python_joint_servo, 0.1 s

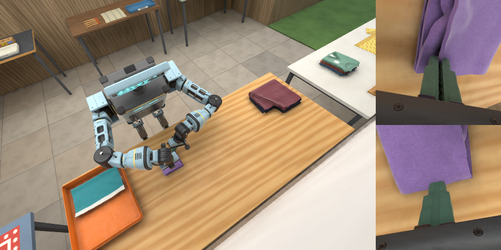R joints 121 17 -88 79 100 -91 -118, 540 -43 883, -15 10 -98, 0 100 10, 0. L joints 101 32 -78 114 80 -70 79, 440 7 830, 0 -48 -88, 0 -88 48, 3. Torso joints 344. Base. Camera 969 -97 1874, -52 24 -82, 52 85 -8
right.servo_j([2.121, 0.299, -1.535, 1.387, 1.743, -1.587, -2.054])
right.gripper.move(0.000)
left.servo_j([1.763, 0.553, -1.356, 1.995, 1.393, -1.222, 1.383])
left.gripper.move(0.003)
torso.move(0.344)
base.move(0.000, 0.000, 0.000)

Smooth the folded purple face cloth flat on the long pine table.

left.servo_j([1.766, 0.555, -1.353, 1.994, 1.399, -1.225, 1.380])
left.gripper.move(0.001)
